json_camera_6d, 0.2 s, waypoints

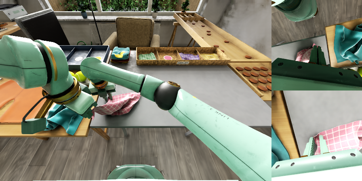R -152 43 505, 4 61 79, 98 -16 7, 18. L -169 84 321, 0 62 78, -90 -34 27, 2. Base. Head 0 52. Camera 1206, 0 -62 -78
{"right": {"position": [-0.152, 0.043, 0.505], "rotation": [-0.173, -0.772, 0.612, 0.984, -0.163, 0.073], "gripper": 0.018}, "left": {"position": [-0.169, 0.084, 0.321], "rotation": [-0.437, 0.702, -0.562, -0.900, -0.341, 0.273], "gripper": 0.002}, "base": [0.000, 0.000, 0.000], "head": [-0.002, 0.901]}

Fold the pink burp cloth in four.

{"right": {"position": [-0.149, 0.044, 0.507], "rotation": [-0.165, -0.772, 0.613, 0.985, -0.162, 0.061], "gripper": 0.009}, "left": {"position": [-0.169, 0.083, 0.321], "rotation": [-0.446, 0.703, -0.554, -0.895, -0.351, 0.275], "gripper": 0.003}, "base": [0.001, -0.001, 0.001], "head": [-0.003, 0.900]}
